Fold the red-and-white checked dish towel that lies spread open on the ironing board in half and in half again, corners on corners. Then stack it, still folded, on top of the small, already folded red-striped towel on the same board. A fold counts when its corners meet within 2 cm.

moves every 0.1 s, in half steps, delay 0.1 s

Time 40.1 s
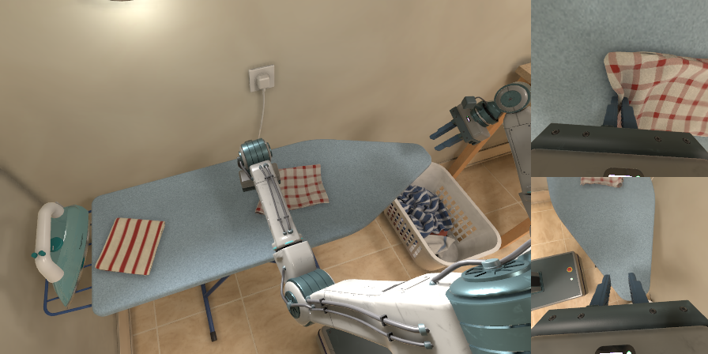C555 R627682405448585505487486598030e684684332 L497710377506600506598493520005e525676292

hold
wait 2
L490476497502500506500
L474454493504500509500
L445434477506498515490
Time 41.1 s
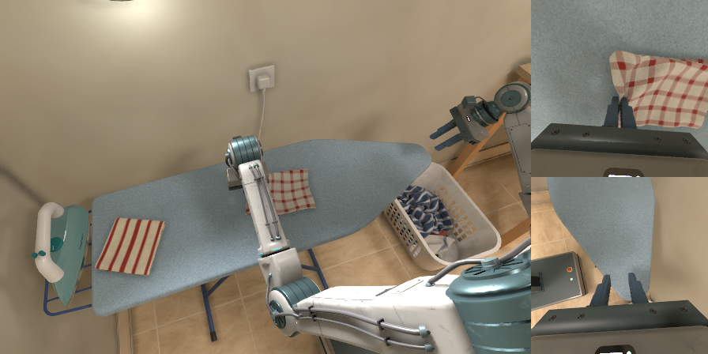C555 R627682405448585505487486598030e684684332 L484699370497600508598502521003e517674286

L388476413497496510500
L388480413497496510500
L388482413497496510500
L383482417499496509500
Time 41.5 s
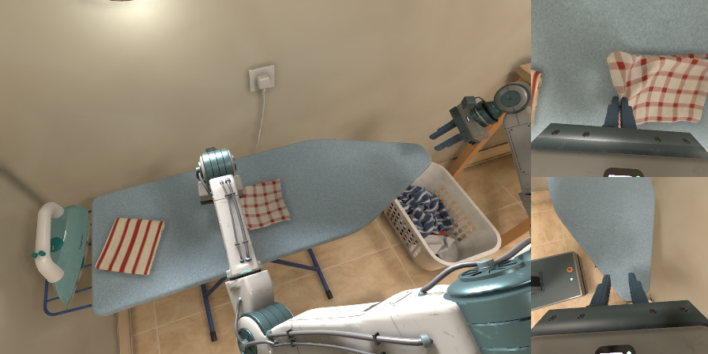C555 R627682405448585505487486598030e684684332 L467695356491599507597507523003e502667272

L377482424499498509500
L372486433499498509500
L367492441497498510500
L363496453
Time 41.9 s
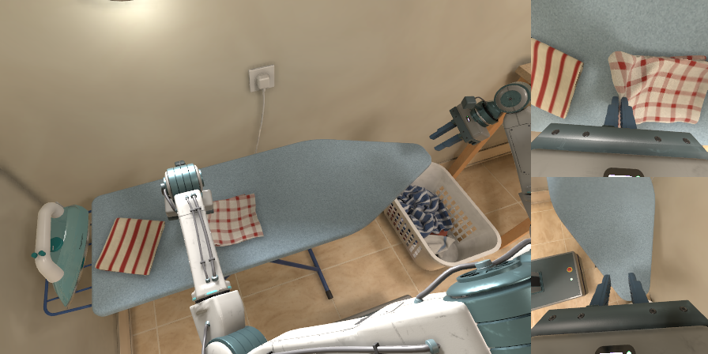C555 R627682405448585505487486598030e684684332 L447693344487599506596511525003e489656260

L361500465497500508500
L360502472499500509500
L360504474499500509500
L356504474497500510500
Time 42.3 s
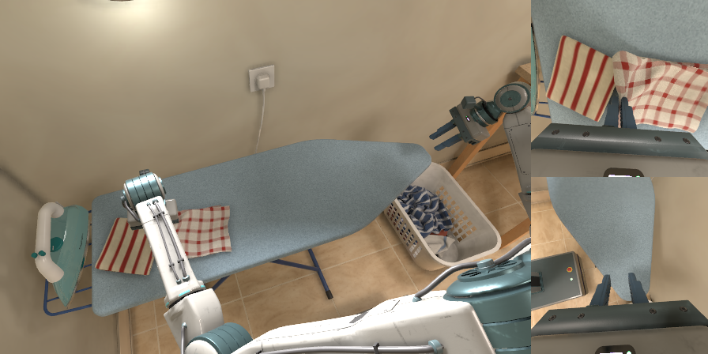C555 R626682405448585505487486598030e684684332 L425694338484599505596515525003e483649260

L356506474497500510500
L364508477497500510500
L375512479497500510500
L398520482499500509500
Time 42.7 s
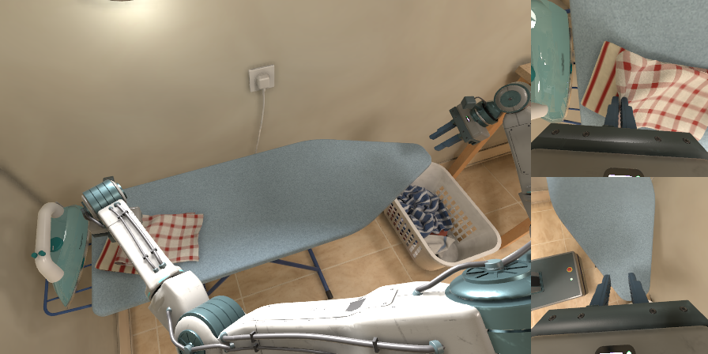C555 R626682405448585505487486598030e684684332 L402696334480598504595518525003e480643269

L423528485
L446536489
L462536491
L478526494
